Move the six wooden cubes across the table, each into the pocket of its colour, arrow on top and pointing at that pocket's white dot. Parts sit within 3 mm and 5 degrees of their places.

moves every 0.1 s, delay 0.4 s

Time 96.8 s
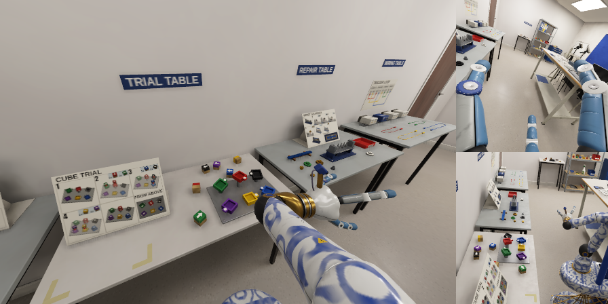C530 R586580326597507522521513403142t500418647i571541647m429541647e533545237

hold
B503503500
B511512500
B521523500
B529532500
B534538500
B538542499
B537541499
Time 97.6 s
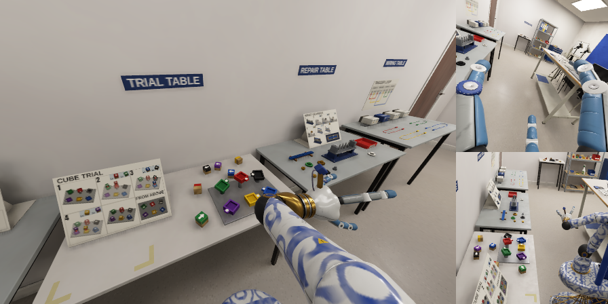C530 R586580326597507522521513403142t500418647i571541647m429541647e534545237

B532536500
B524527500
B515516500
hold
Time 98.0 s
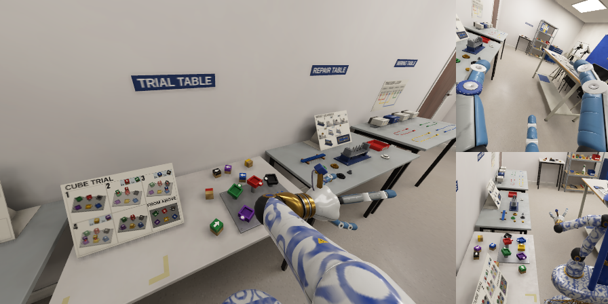C530 R586580326597507522521513403142t500418647i571541647m429541647e536545236

hold
hold
hold
hold
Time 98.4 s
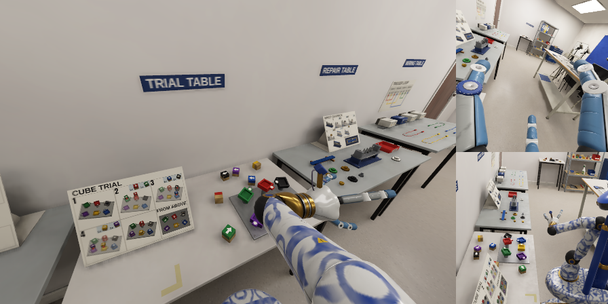C530 R586580326597507522521513403142t500418647i571541647m429541647e533545237

hold
Rt500501499i498499500m502499500
Ri486492505m514492505
Rt500502499i482489505m518489505
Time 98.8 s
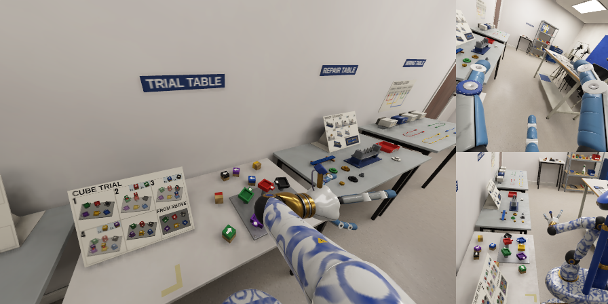C530 R586580326597507522521513403142t500418647i571541647m429541647e533545237

Rt500504500i482489504m518489504
Rt500505501i481489503m519489503
Rt500506501i481490501m519490501
Rt500507501i481490500m519490500
Rt500506500i482489498m518489498
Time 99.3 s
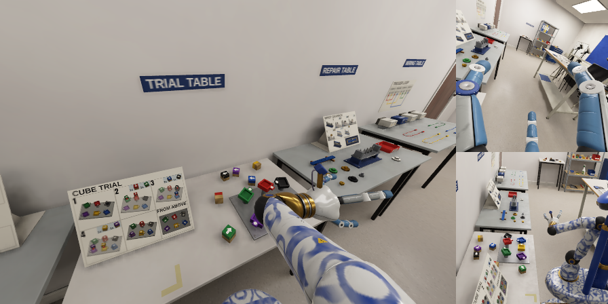C530 R586580326597507522521513403130t500420646i560534650m440534650e533545237

Ri482489497m518489497
Ri485491496m515491496
Ri489494496m511494496
Rt500499500i494497497m506497497
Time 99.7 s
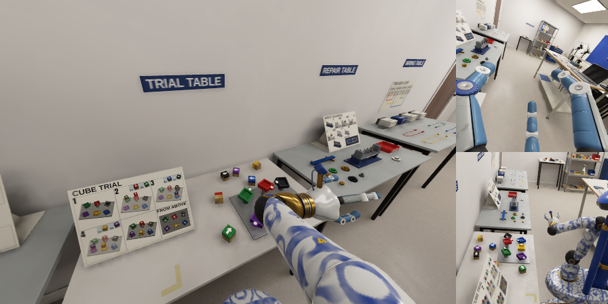C530 R586580326597507522521513403089t500427647i537522653m463522653e533545237

R499501501
R492505506502500503500
R485509511503500507500
R480511514505500511500
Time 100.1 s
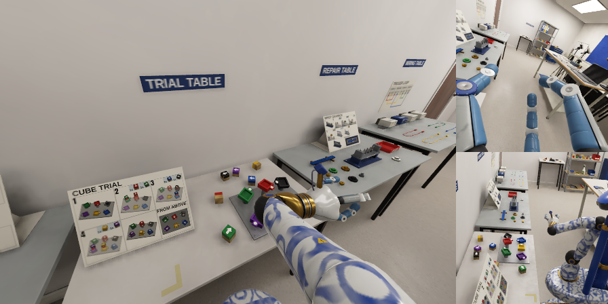C530 R586580326597507522521513403057t500431647i518510649m482510649e533545237

R479512515508499514500
R478513516509500516500
R478513516508501517500
R478513517508501517500
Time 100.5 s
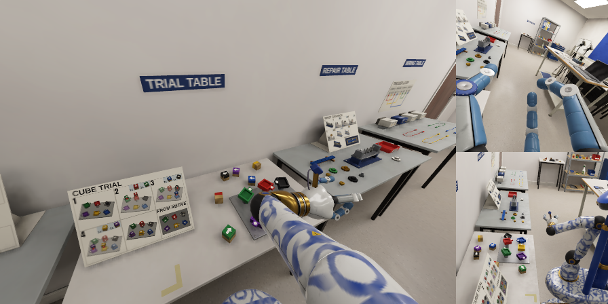C530 R583583328597511522521516403055t500430647i515509647m485509647e533544240

R477513516509501517500
R477514517509502517500
R477514517508502516500
R477514517508503516500
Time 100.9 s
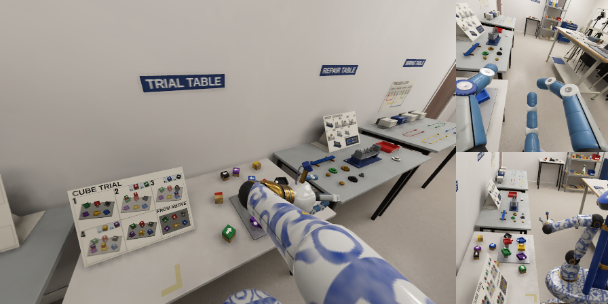C530 R573589334592530525515531406055t500430647i515509647m485509647e533542245

R476513517508503517500
R476514518508504517500
R476514518508504516500
R475514518508505516500
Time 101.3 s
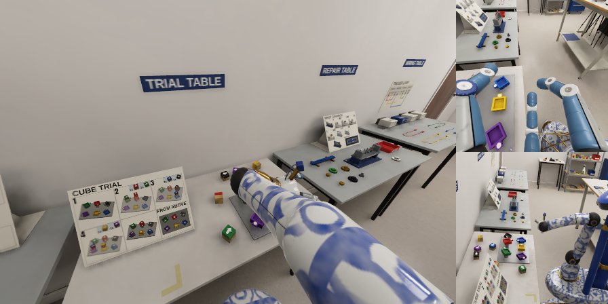C530 R562596342583548527503545411055t500430647i515509647m485509647e533541251

R474514518508505516500
R474514519507505517500
R474514519507506517500
R474515520507507516500
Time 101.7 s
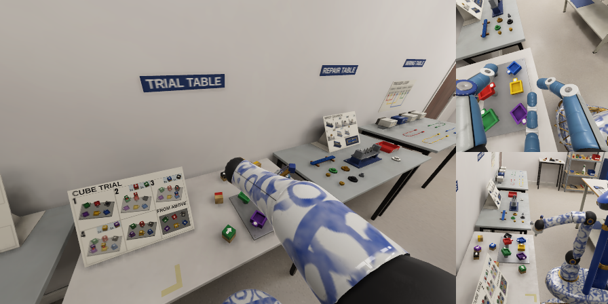C530 R551602349571564529486554417055t500430647i515509647m485509647e532540257

R473515520506507516500
R472515520506507516500
R472514521506508516500
R472515521505508516500
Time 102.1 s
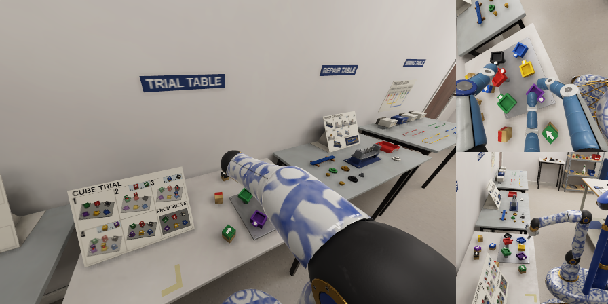C530 R539609357557576531465556425055t500430647i515509647m485509647e530540265

R472516521505508516500
R471515522505509515500
R471515523505510515500
R470516523504510515500
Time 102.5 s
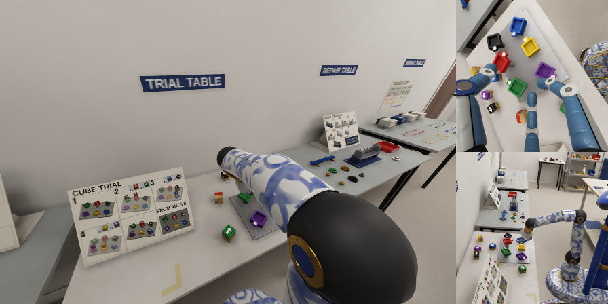C530 R526615366542585532444551435055t500430647i515509647m485509647e528540274

R470517523504510515500
R469517524503511515500
R469517524503511515500
R468517525503511515500
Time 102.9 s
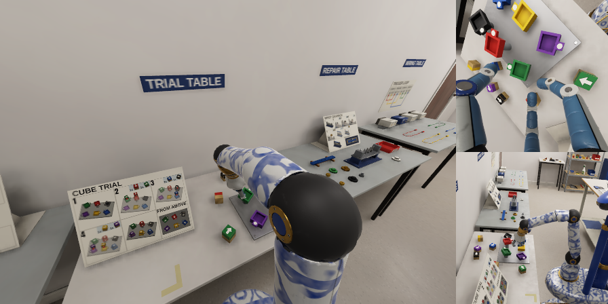C530 R513622376526591533425540447055t500430647i515509647m485509647e526541283

R468517525502512514500
R467519526502512514500
R468520526501512513500
R473519523501509510500
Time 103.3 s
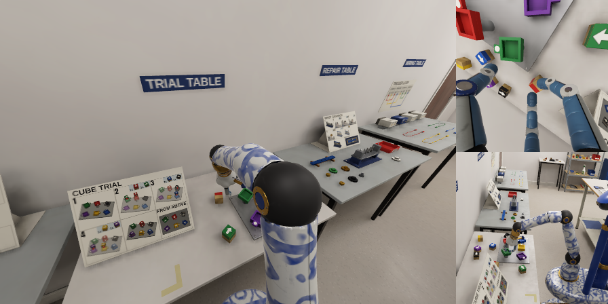C530 R499630386511594533410524462055t500430647i515509647m485509647e522545295

R480518518501506506500
R489514511
R496509505
R500504501501500501500
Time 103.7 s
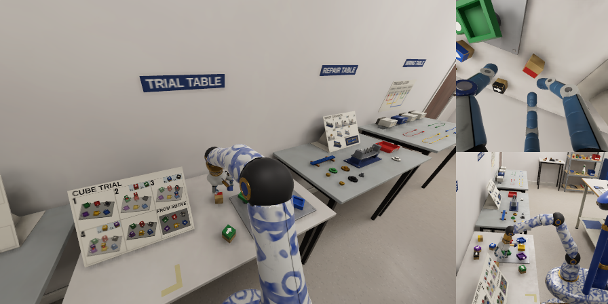C530 R484638397499594533402506480055t500430647i515509647m485509647e518551307

R501501500
R501500500
hold
R500501499
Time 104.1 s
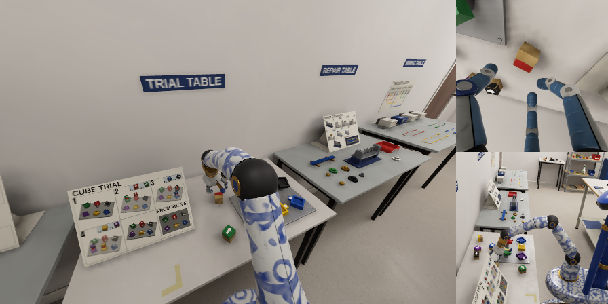C530 R478644402496594534401501486055t500430647i515509647m485509647e515556313

R501506498
R501514496
R501525496500499500500
R502532498
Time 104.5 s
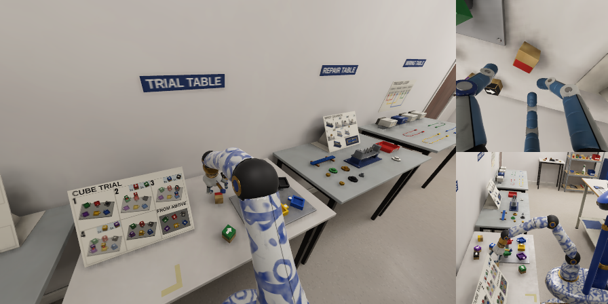C530 R478644402495594534401500486055t500430647i515509647m485509647e515555313

R502528501500499500500
R501519503
R501512503
R501508502
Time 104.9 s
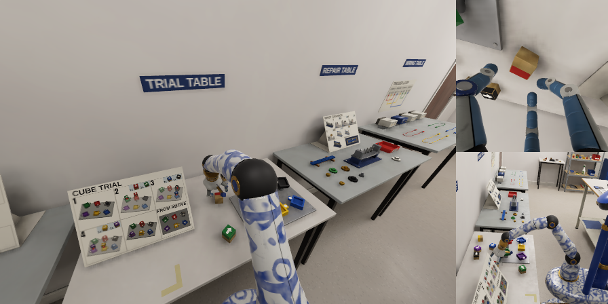C530 R479651401495594534401500485055t500430647i515509647m485509647e515556314

hold
hold
hold
hold
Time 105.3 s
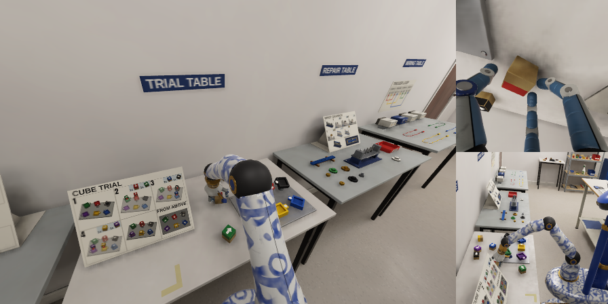C530 R479660402495594534401500484055t500430647i515509647m485509647e513560318

Rt500512500i496498499m504498499
Rt500518500
Rt500516500m503498500
Ri499499500m501499500
hold
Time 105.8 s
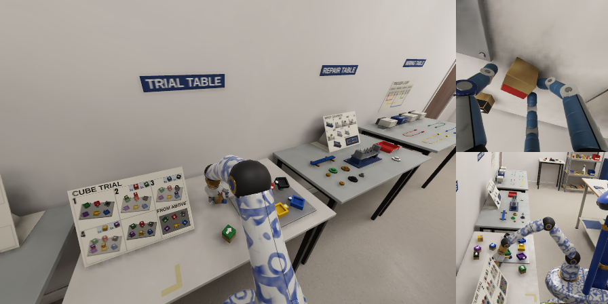C530 R479661402495594534401500485054t500431647i515509647m485509647e513560319

Rt500503499
Rt500505499
Rt500506499
Rt500506499i499498500m501498499
Rt500506500
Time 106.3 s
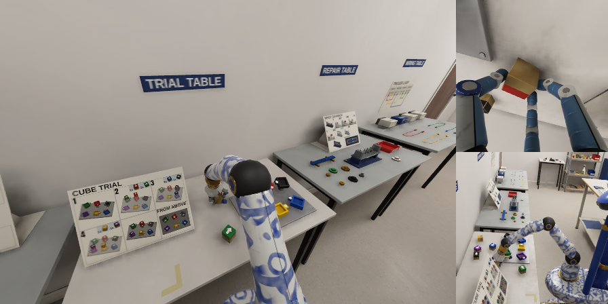C530 R479661402495594534401500485038t500448647i512507646m488507647e513560319

Rt500505501i499496500m501496500
Rt500504501i499495499m501495499
R500498500m501494499
R500489500
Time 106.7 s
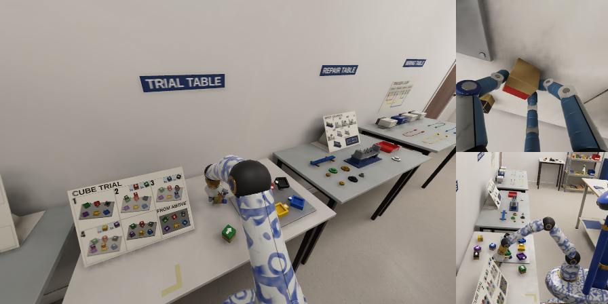C530 R479661402495594534401500485036t500450646i512508647m488508647e513560319

R500478500
R500466500
R500458501
R500453500
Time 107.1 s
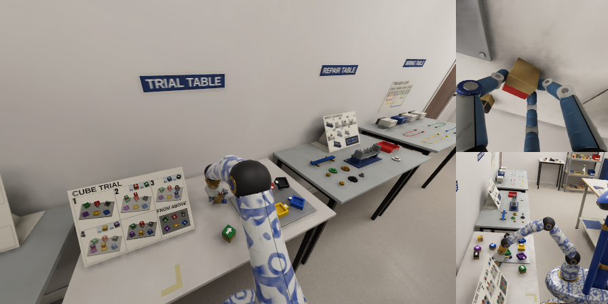C530 R479661402495594534401500485036t500449647i512506647m488506647e513560318

R500455500
R500467501
R500481501
R500491500
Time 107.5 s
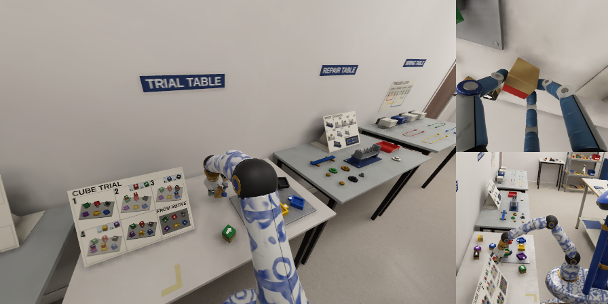C530 R479647402495594534401500485036t500449647i512506647m488506647e516556314

hold
hold
hold
hold
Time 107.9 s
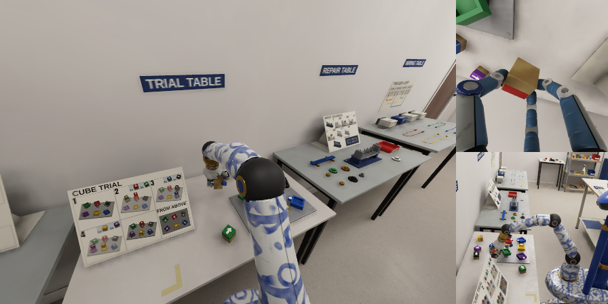C530 R479633402495594534401500484036t500449647i512506647m488506647e517553310

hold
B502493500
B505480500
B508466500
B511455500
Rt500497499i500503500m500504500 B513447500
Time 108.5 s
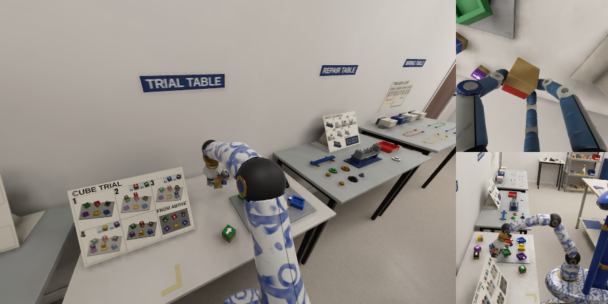C530 R479632402495594534401500484036t500449647i512506647m488506647e517553310

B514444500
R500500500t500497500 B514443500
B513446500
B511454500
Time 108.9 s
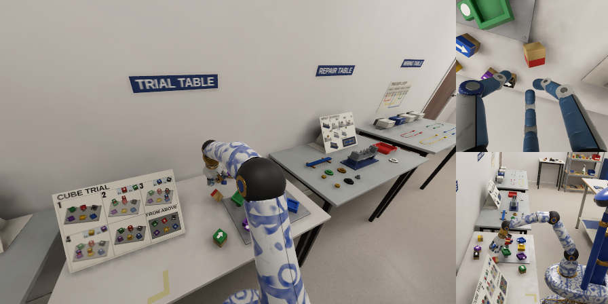C530 R479632402495594534401500484030t500454647i511503646m489502646e518553310

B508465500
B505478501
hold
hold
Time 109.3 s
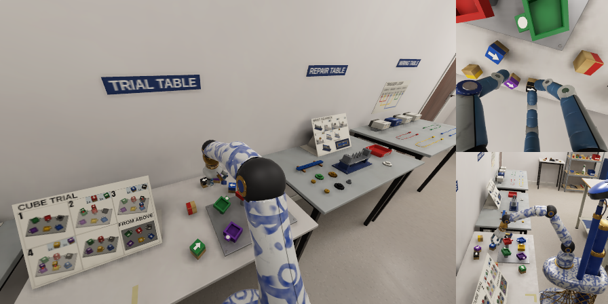C530 R479632402494594534401500484035t500450647i511507647m489507646e517553310

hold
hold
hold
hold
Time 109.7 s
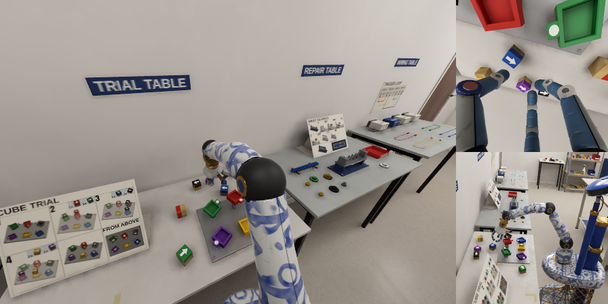C530 R479632402494594534401500484035t500450647i511507647m489507646e517553310

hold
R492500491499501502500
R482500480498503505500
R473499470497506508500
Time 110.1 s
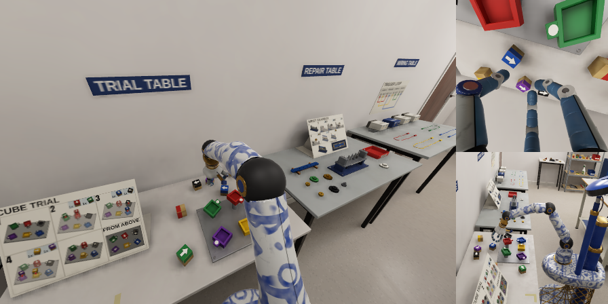C530 R479632402495594534401500484035t500450647i511507647m489507646e517553310

R468500465496508511500
R465501462495510510500
R464501461495511507500
R462502461496512504500
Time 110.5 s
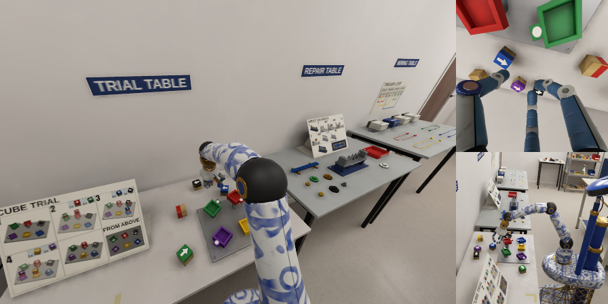C530 R474632396491594533401495488035t500450647i511507647m489507646e517552308

R462504461497512501500
R463508461498512497500
R464513462499513494500
R466521466501513491500
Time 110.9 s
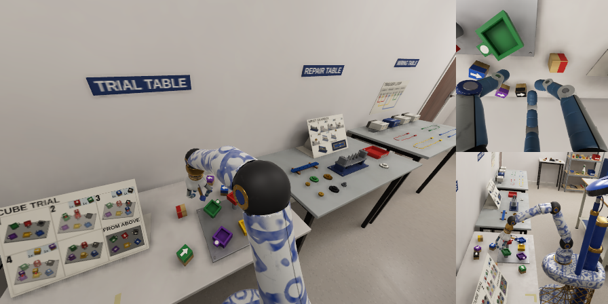C530 R459633379484594529402482504035t500450647i511507647m489507646e515548300

R470528471502513489500
R478530480502511490500
R488527489502507492500
R495521496502504495500
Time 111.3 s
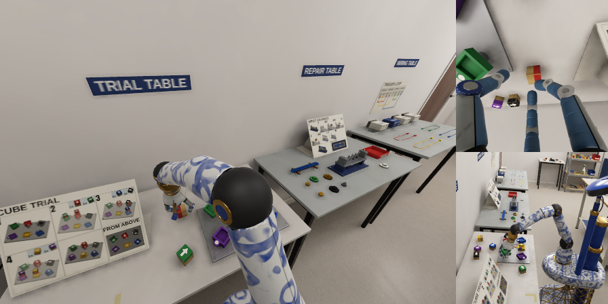C530 R444637362495596529403488523035t500450647i511507647m489507646e507549295

R498515498
R500509499
R501505500
hold
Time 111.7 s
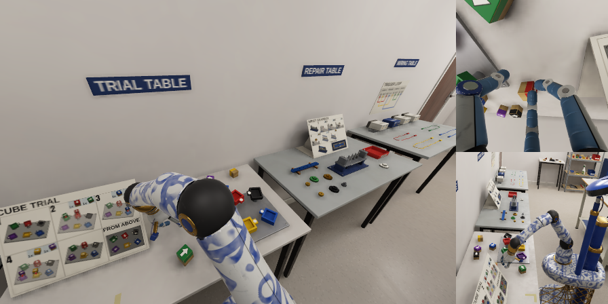C530 R436650355512594532407500536035t500450647i511507647m489507646e492555296

hold
hold
R500500500
Rt500488500i504502500m497502500
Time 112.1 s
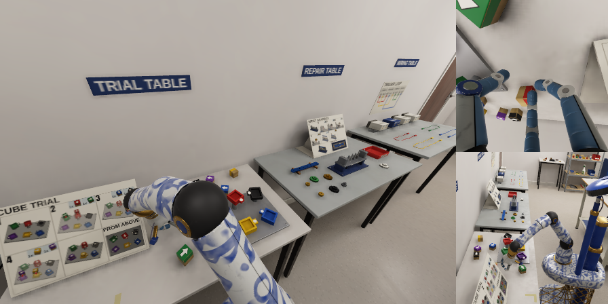C530 R436653355513594532407501537035t500450647i511507647m489507646e489557297

Rt500485500
Rt500486499i503501500m497501500
Rt500490499
Rt500494500
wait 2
